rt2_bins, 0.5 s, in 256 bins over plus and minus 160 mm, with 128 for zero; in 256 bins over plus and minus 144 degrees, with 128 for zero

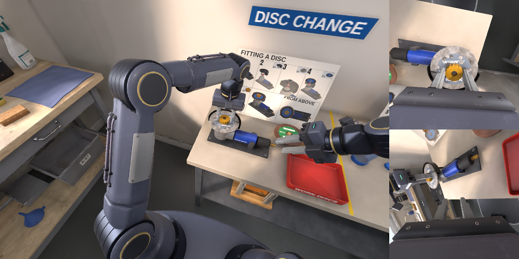R 404 -165 186, 23 63 -74, -25 -70 -67, 30. L 525 35 131, 0 0 -100, 0 100 0, 43. Camera 45 20 623, 61 18 -77, 29 -96 0

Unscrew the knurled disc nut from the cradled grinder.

0 128 128 128 128 128 128 184 128 128 128 128 128 179 180
